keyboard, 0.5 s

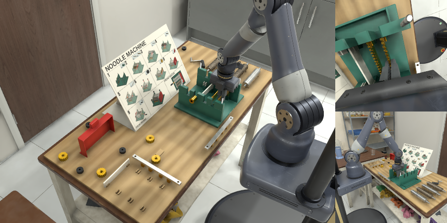R 244 960 1100, 0 100 1, 82 0 -58, 4. Base. Camera 1791, 1 69 73, 100 -1 0

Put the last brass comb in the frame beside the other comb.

> a1 f9 s1 x4
